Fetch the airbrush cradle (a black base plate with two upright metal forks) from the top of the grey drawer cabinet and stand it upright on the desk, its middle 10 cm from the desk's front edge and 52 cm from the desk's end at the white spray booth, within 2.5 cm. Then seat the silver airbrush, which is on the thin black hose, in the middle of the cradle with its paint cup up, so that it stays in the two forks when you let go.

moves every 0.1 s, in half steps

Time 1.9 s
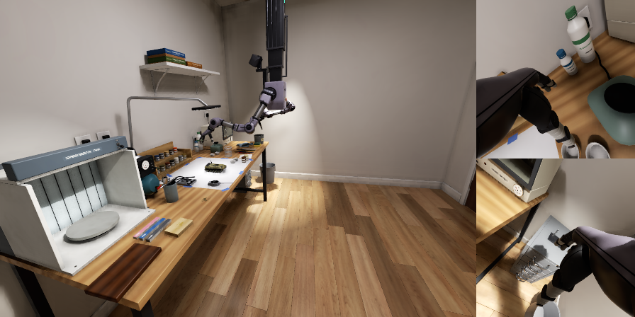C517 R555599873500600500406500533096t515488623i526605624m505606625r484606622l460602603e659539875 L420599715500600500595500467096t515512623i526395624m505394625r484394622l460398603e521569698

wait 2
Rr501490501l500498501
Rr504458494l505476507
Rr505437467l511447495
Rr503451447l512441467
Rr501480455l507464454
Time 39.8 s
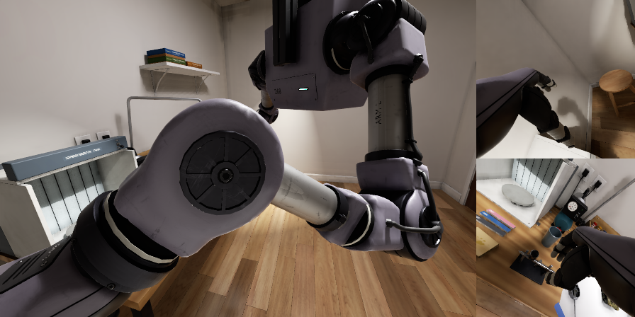C517 R451578483498600497405500530032t515523624i523570625m505571625r489540566l473538559e538524531 L454547274474596486593528522096t515512623i526395624m505394625r484394622l460398603e552547316

hold
hold
hold
hold
hold
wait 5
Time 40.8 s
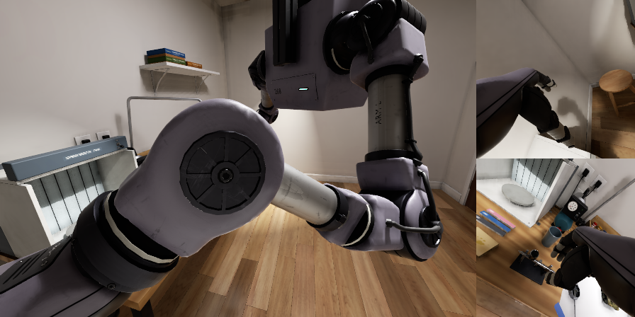C517 R451578483498600497405500530032t515523624i523570625m505571625r489540566l473538559e538524531 L454547274474596486593528522096t515512623i526395624m505394625r484394622l460398603e552547316

hold
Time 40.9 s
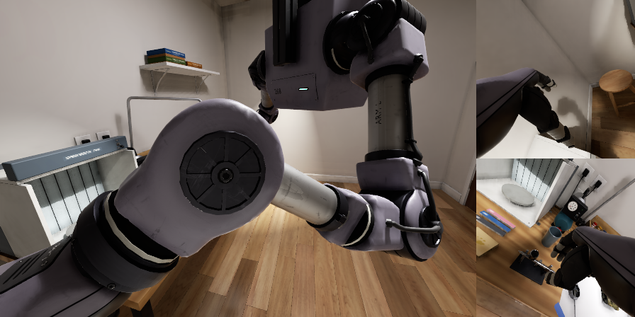C517 R451578483498600497405500530032t515523624i523570625m505571625r489540566l473538559e538524531 L454547274474596486593528522096t515512623i526395624m505394625r484394622l460398603e552547316

done
